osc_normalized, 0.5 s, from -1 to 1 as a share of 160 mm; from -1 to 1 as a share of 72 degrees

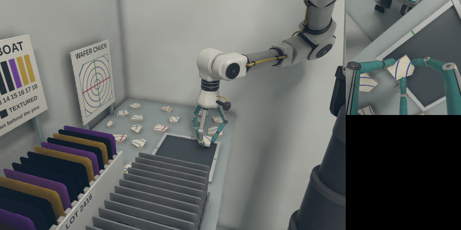R 163 -400 838, 0 0 -100, 99 -13 0, 42, tips 0 -27 199, 22 14 199, -25 14 199. Base. Camera 458 304 1337, -21 -86 -47, -97 23 1

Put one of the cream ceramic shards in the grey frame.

[0.001, 0.001, -0.004, 0.000, -0.002, 0.007, 0.69, 0.000, 0.000, 0.000, 0.000, 0.000, 0.000, 0.007, 0.007, 0.000, 0.000, 0.000, 0.000]
